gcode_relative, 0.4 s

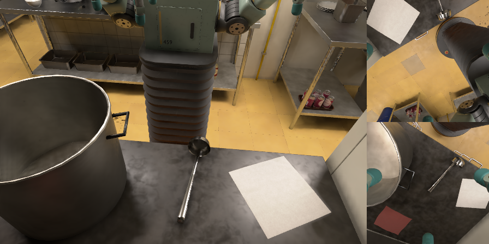R 449 -72 530, 0 0 -100, 1 100 0, 127, tips 0 -72 147, 62 36 147, -62 36 147. L 390 229 548, 0 0 -100, 0 -100 0, 142, tips 0 82 147, 71 -41 147, -71 -41 147. Camera 960 82 693, -72 -4 -70, -9 100 3

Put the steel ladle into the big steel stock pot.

T1 G91 G1 X16.9 Y49.6 Z-78.8 A0.1 B-0.1 C-1.7 S100.3
T1 M100 (thumb) 0.0 7.6 -0.1
T1 M100 (index) -12.5 -6.9 -0.1
T1 M100 (middle) 12.5 -6.9 -0.1
T2 G91 G1 X0.4 Y0.0 Z-0.1
